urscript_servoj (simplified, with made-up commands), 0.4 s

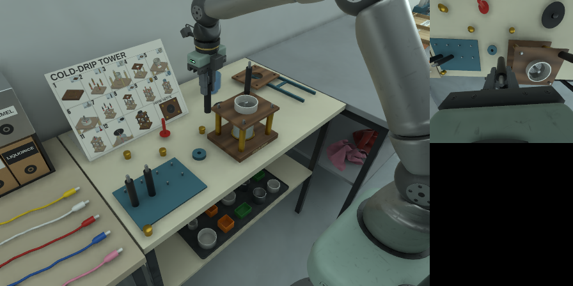R joints -6 32 4 82 -2 67 2, 610 87 243, 0 0 -100, 14 -99 0, 21. Torso joints 519. Base. Camera 30 561 690, 57 -49 -66, -65 -76 1
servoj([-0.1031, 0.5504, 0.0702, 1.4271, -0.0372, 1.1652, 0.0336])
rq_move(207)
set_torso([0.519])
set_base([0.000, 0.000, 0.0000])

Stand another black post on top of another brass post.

servoj([-0.0271, 0.5752, 0.0260, 1.3612, -0.0179, 1.2100, 0.0425])
rq_move(232)
